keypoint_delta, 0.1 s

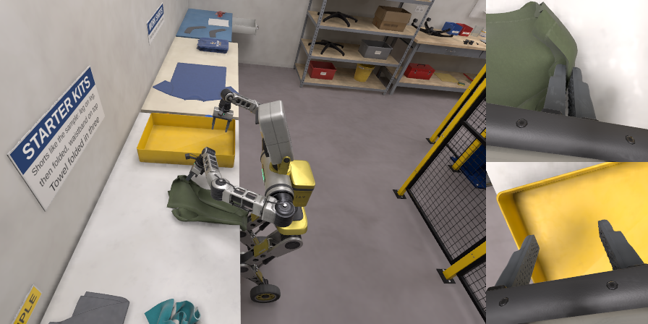R -36 957 1285, -15 98 -15, -99 -15 1, 70. L -191 1147 1047, -52 85 -12, 12 21 97, 5. Base. Camera 2010, 7 68 73, 99 -11 0

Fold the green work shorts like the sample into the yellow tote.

R500500500 L498509500498499503498497494 B500500500
